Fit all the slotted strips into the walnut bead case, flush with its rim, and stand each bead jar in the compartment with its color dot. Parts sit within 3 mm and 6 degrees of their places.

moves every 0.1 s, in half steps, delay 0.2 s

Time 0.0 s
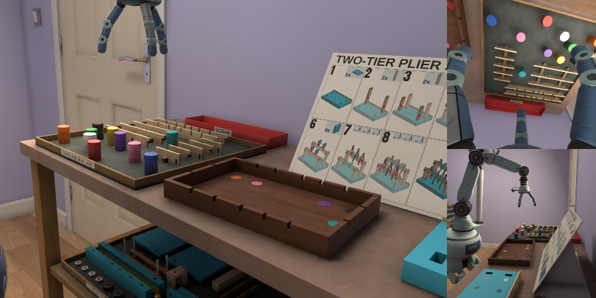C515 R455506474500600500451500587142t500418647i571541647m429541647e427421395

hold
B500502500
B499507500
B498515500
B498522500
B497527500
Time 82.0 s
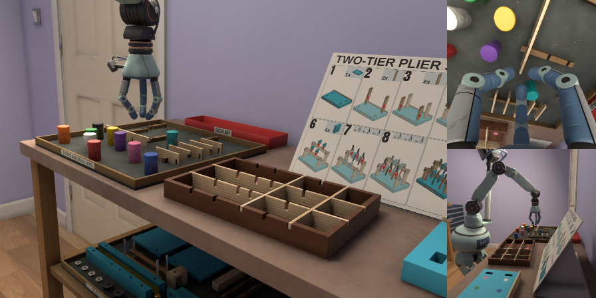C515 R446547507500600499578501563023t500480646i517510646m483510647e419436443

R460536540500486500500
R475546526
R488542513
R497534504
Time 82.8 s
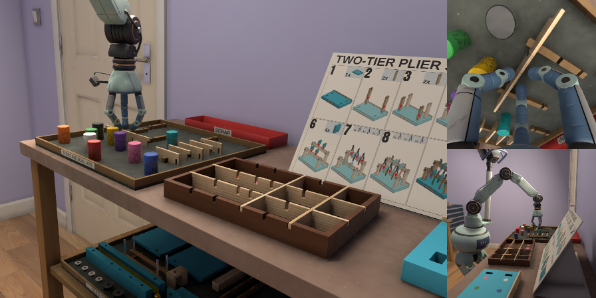C515 R435560520500600499568500573023t500480646i517510646m483510647e418444454

R500510500
hold
R499502498
hold
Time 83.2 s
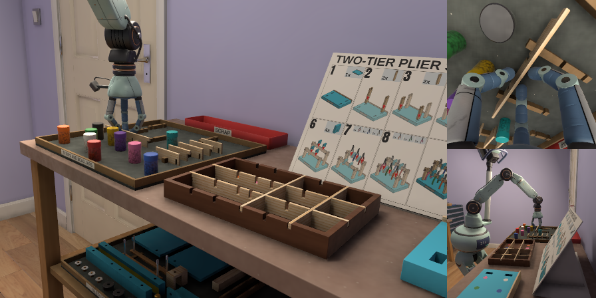C515 R435563520500600500568500573023t500480646i517510646m483510647e418445454

R500500500
hold
Rt500504501i496498500m505497500
hold
Rt500505500i496498500m505497500
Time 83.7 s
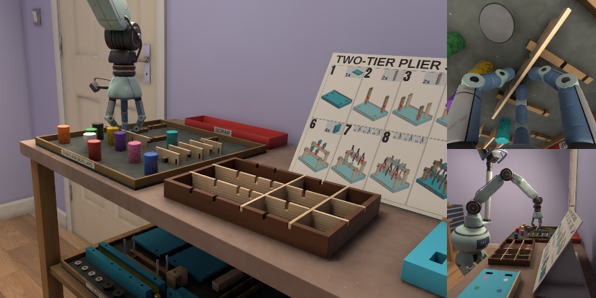C515 R435563519500600500568500573021t500481646i516509647m484509647e418445454

Rt500506500i496497500m505497500
Rt500506500i496497500m505497500
Rt500505500i496497500m505497500
Rt500500499i495497500m501499499
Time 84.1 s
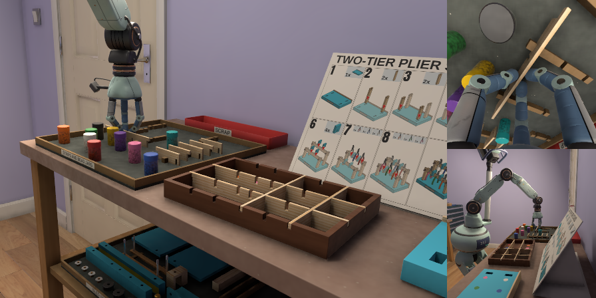C515 R435563519500600500568500573009t500488647i511507647m490506648e418445454

Ri495497500
Ri494496499
Rt500507497i494496496m507495496
Rt500515493i484490488m518489489
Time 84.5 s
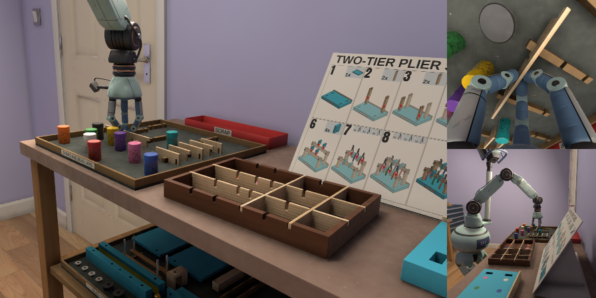C515 R435563519500600500568500573006t500486647i507505648m491506647e418445454

Rt500523487i476485479m526485480
Rt500524486i474484477m527484478
hold
hold
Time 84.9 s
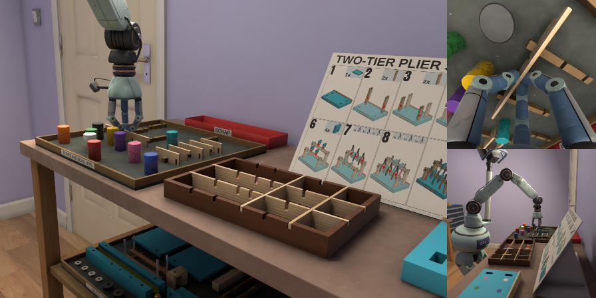C515 R435563519500600500568500573000t500489646i505504646m495504645e418445454

R500496500
R500490500
R500484500
R500480500
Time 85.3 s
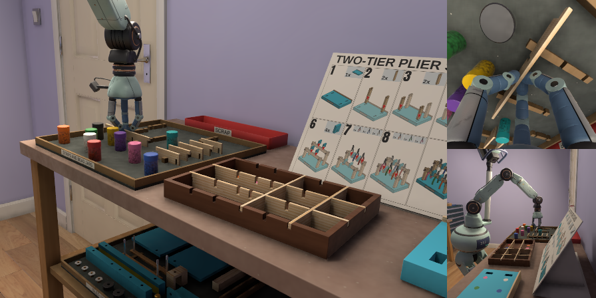C515 R435562519500600500568500573000t500489646i505504646m495504645e418445454

R500470500
R501460497500498500500
R509450487500494500500
R520446472500490500500
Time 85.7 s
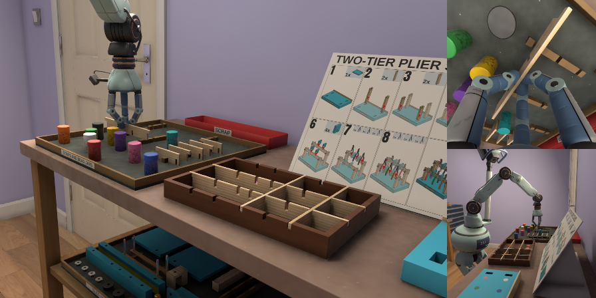C515 R435555519500600500568500574000t500489646i505504646m495504645e417442451

R535458455498484501500
R546474441498478501500
R551490436498472501500
R549500437498468501500
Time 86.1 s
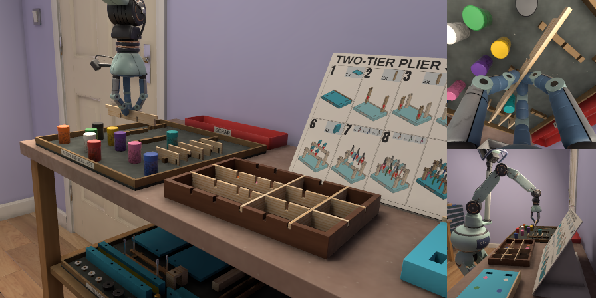C515 R442546510500600500558500581000t500489646i505504646m495504645e418435442

R548502440497466499500
R546500441499466498500
R548498440497466499500
R549498442497466499500
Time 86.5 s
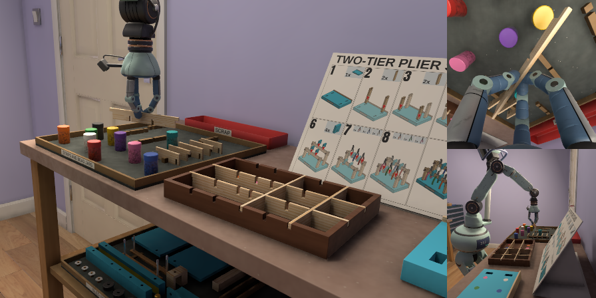C515 R453546496500600499536501593000t500489646i505504646m495504645e421432435

R547500442497466499500
R543500442500468500500
R543502440500466500500
R546500441497466499500
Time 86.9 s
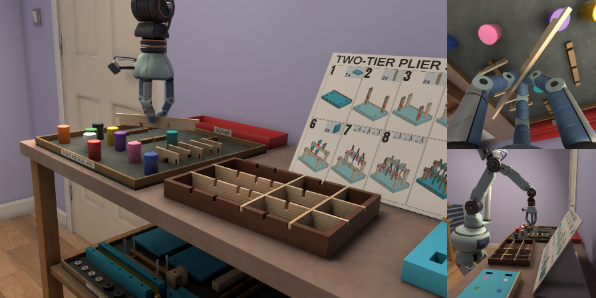C515 R463546483500600499511501599000t500489646i505504646m495504645e424429428

R548500440497466499500
R546500441499466498500
R544502442499466498500
R544502442497466499500
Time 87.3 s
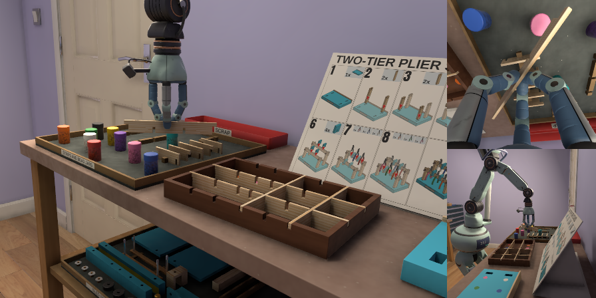C515 R473546470501600499485502599000t500489646i505504646m495504645e426428423

R547502442497466499500
R545500443499468498500
R545498443499468498500
R544498442499466498500
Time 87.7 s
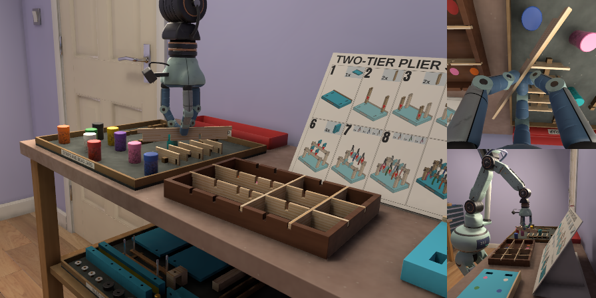C515 R483547457502600498460502592000t500489646i505504646m495504645e429428418

R544500442499466498500
R546502441499466498500
R546502441499466498500
R545500443496468497500
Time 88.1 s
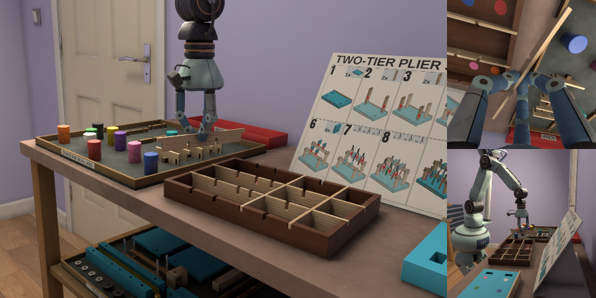C515 R493547444503600499438502578000t500489646i505504646m495504645e432428414

R541506448496474497500
R534516456499480498500
R526522467
R516524478
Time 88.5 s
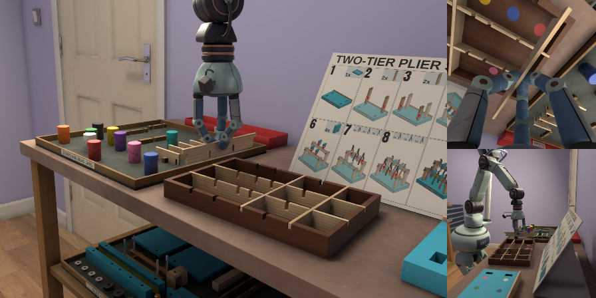C515 R502548432504600499423504564000t500489646i505504646m495504645e436430411

R508522489500500500500
R503516496
R500512500
R498510501
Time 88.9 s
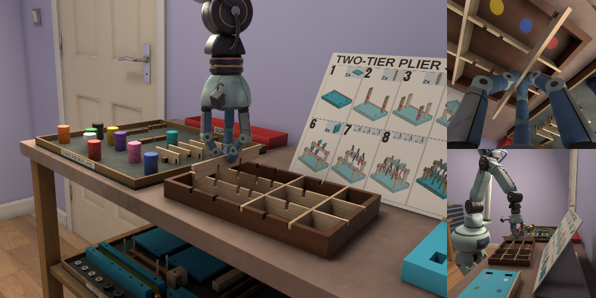C515 R504553429504600499423504563000t500489646i505504646m495504645e440432411

R498506501
R500504500
hold
hold
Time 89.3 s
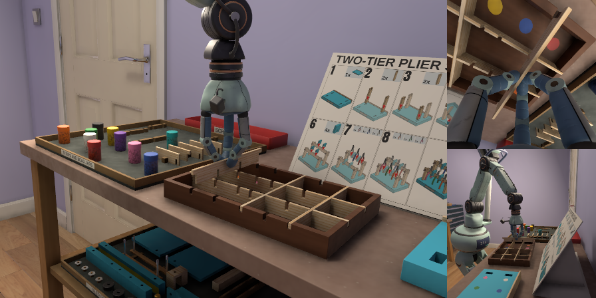C515 R504554429504600499423504563000t500489646i505504646m495504645e440433411

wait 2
R498502501
hold
R497504499
R500504500
R500506500
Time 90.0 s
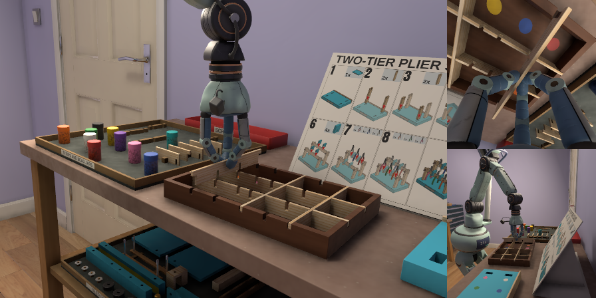C515 R504555429504600499423504563000t500489646i505504646m495504645e440433411

R500506500
R500508500
R500506500
R500506500
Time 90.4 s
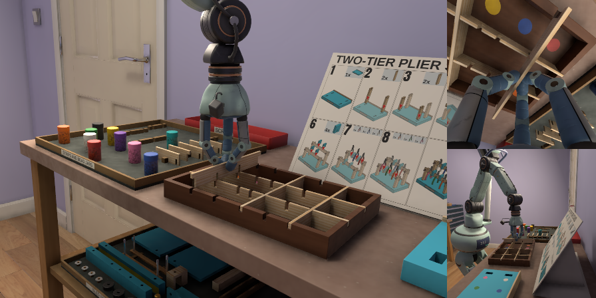C515 R503556429504600499423504563000t500489646i505504646m495504645e441433412

hold
hold
R502502499
hold
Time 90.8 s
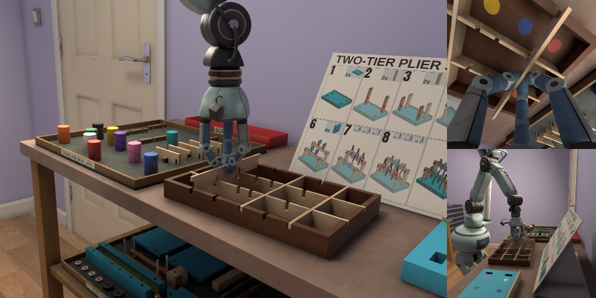C515 R503557429504600499423504563000t500489646i505504646m495504645e442434412

R500500500
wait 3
R498500501500502500500
R498502501
hold
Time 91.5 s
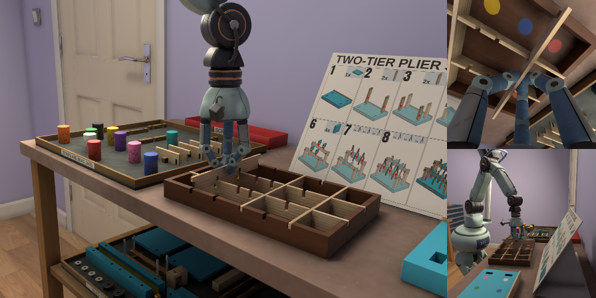C515 R504557429504600499423504564000t500489646i505504646m495504645e442434412

R500504500
R500504500
R500504500
R500504500
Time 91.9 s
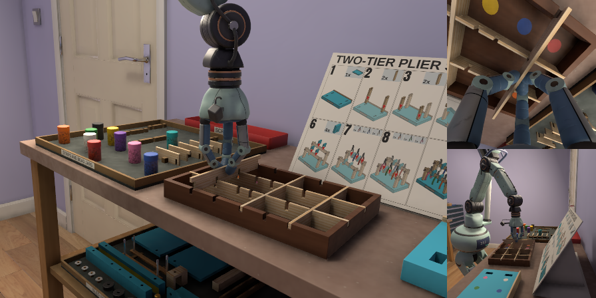C515 R503558429504600499423504564000t500489646i505504646m495504645e442434412

hold
hold
hold
R502500499
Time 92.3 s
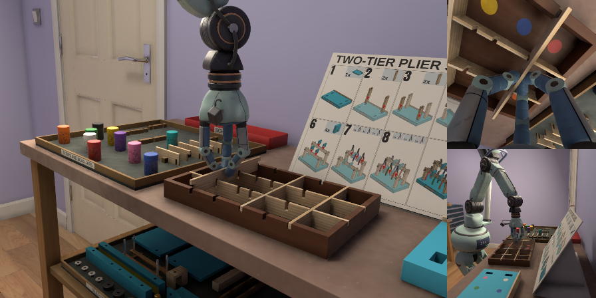C515 R503559429504600499423504564000t500489646i505504646m495504645e442434412

R502502499
hold
R500502500
hold
hold
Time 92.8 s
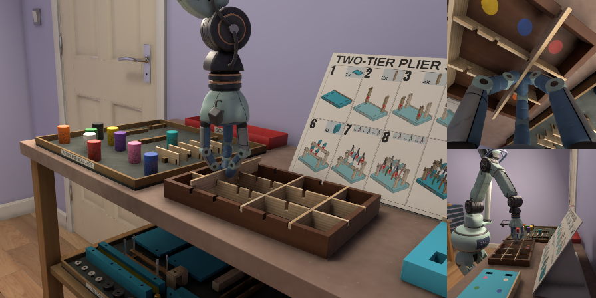C515 R504559429504600499423504564000t500489646i505504646m495504645e443435412

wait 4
R500502500
R500504500
R500506500
R500506500
R500506500
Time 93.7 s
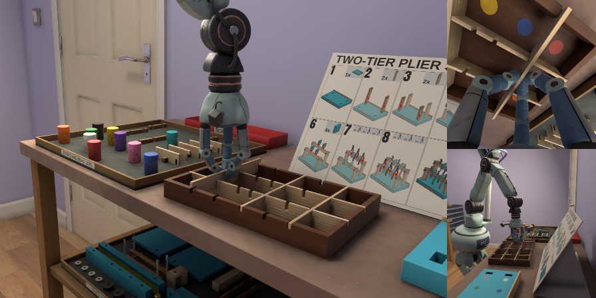C515 R504560429504600499423504564000t500489646i505504646m495504645e443435412

R500506500
R500506500
R500504500
hold
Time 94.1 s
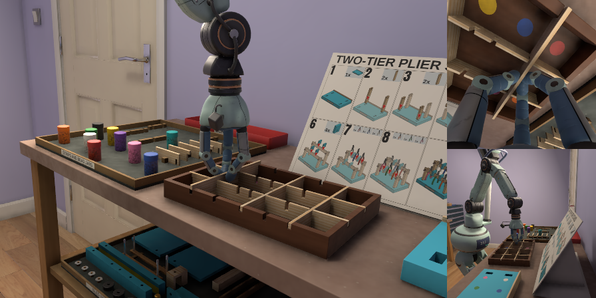C515 R504561429504600499423504564000t500489646i505504646m495504645e444436413

hold
R500502500
R500504500
R500504500
R500504500
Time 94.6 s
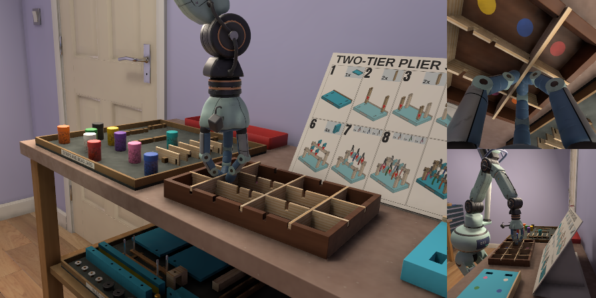C515 R504562429504600499423504564000t500489646i505504646m495504645e444436413

R500504500
R500504500
R500504500
R499504498
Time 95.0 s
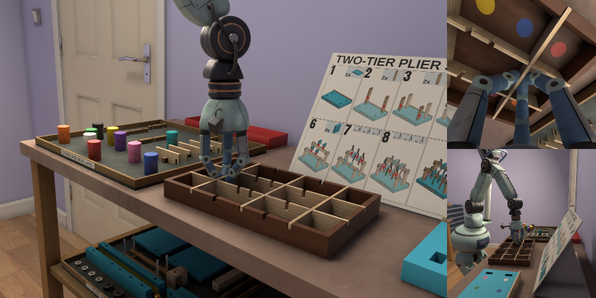C515 R504563429504600499423504564000t500489646i505504646m495504645e445436413

hold
hold
hold
R500500500
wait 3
Rt500514492i484490488m516490488
Rt500502499i497498498m503498498
Rt500498500i501501500m499501500
Rt500497500i503502500m497502500
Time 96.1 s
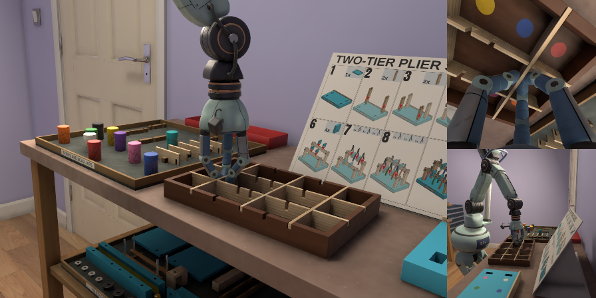C515 R504563429504600499423504564001t500489646i505505646m495505645e445436413

Rt500496500i503502500m497502500
hold
Rt500500499
Rt500502500i503501500m499500500
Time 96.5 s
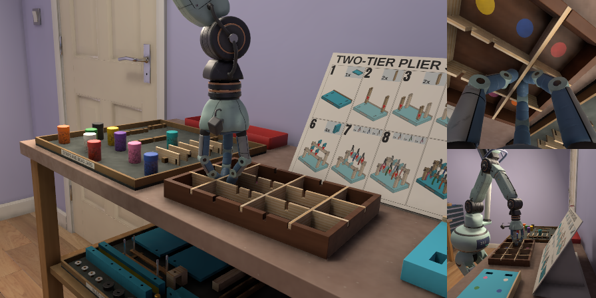C515 R504563429504600499423504564008t500485647i508506646m492507646e445436413

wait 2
Ri504501501
R499498498
R499494498i504501502
R499490498i504501502
R500486500i504501501m499501500
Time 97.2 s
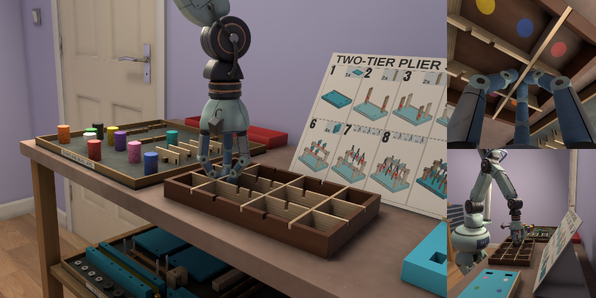C515 R504562429504600499423504564009t500486647i509507645m491507646e444436413

R500478500t500499500i502501500m497501500
R500478500i501500500
Rt500499500m497500501
hold
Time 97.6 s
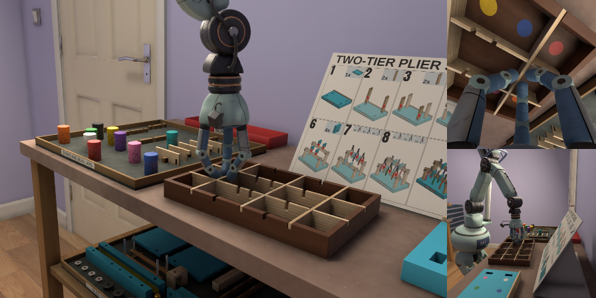C515 R503559429504600499423504564013t500486647i513508647m489508646e442434412

R500500500
hold
R499492503t500495500i504502500m495503500
R496478506501498502500
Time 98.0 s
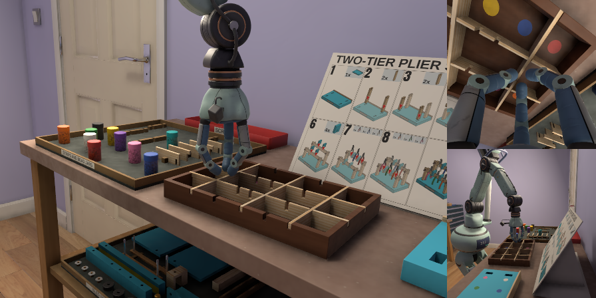C515 R503558429504600499423504564014t500485647i513508647m487508647e442434412

R490464512500502504500t500496500i504502500
R483456520501510506500
R481464525503518505500
R480480528502526504500
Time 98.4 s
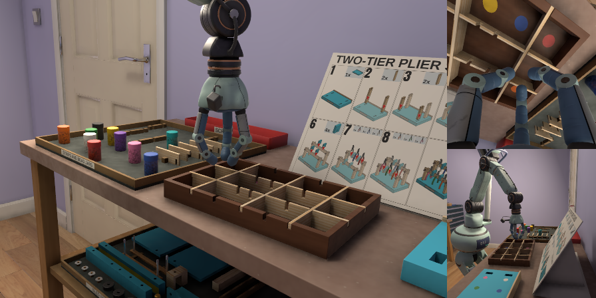C515 R501551432501600499425502566024t500480647i517510647m482510647e438431411

R479494529501530502500
R479500529500532500500
R479500529500534500500
R481500530500534500500
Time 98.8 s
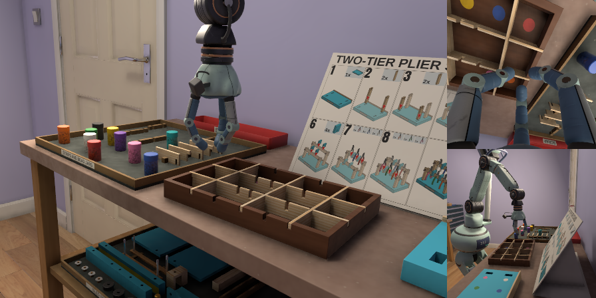C515 R497548438500600500441500581025t500480647i518510647m482511647e435430413

R481500530500534500500
R480500528501534502500
R479498529501532502500
R477498530500532500500
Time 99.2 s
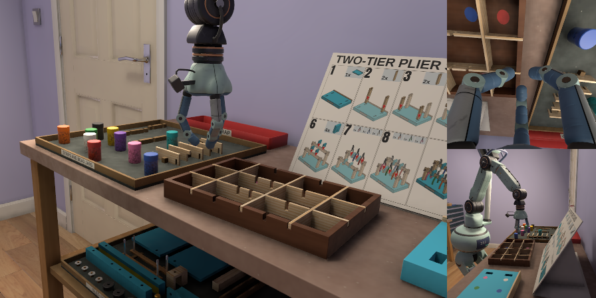C515 R492548444500600500464500593025t500480647i518510647m482511647e433429415

R477500530500534500500
R479500529500534500500
R480500528500532500500
R480500528500532500500
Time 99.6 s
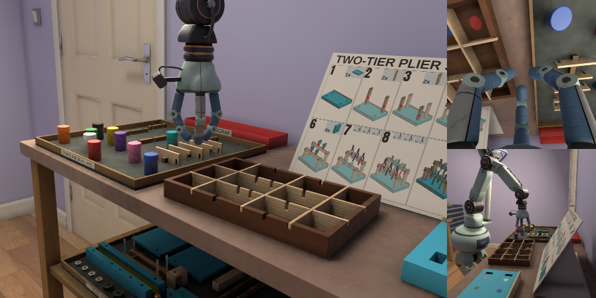C515 R488548451500600499489501599025t500480647i518510647m482511647e431429417

R478500527501534502500
R479500529503534501500
R479500529502532499500
R477500530500534500500
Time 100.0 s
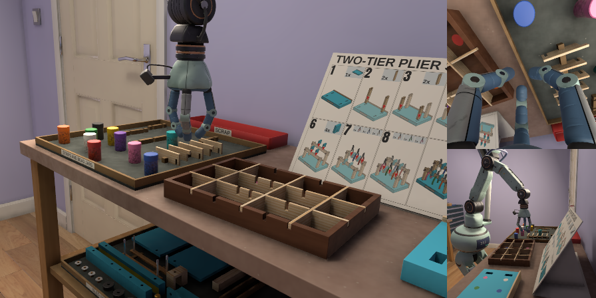C515 R483548457500600500514500599025t500480647i518510647m482511647e430428419

R476500528500534500500
R480500526500532500500
R480500528500532500500
R480498528501534502500
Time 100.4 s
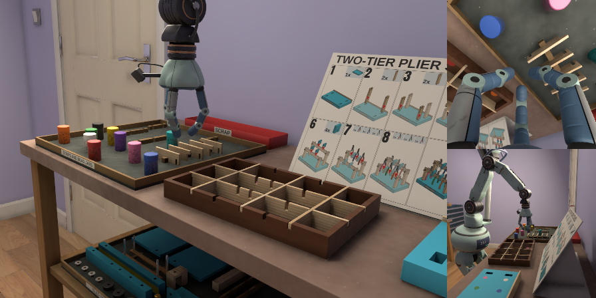C515 R478548463500600500539500592025t500480647i518510647m482511647e428428421

R479500529501534502500
R478504527500532500500
R480512526500526500500
R484532522500518500500
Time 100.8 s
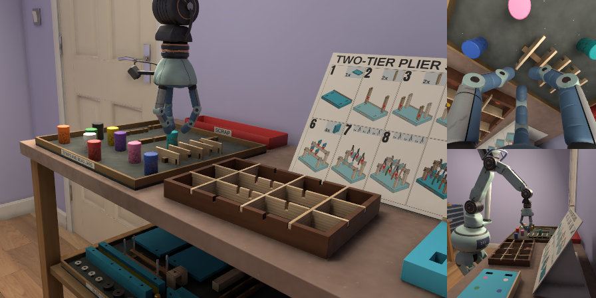C515 R474548470500600499561500579025t500480647i518510647m482511647e427429423

R491546513502510499500
R496544506
R498534501
R497528499
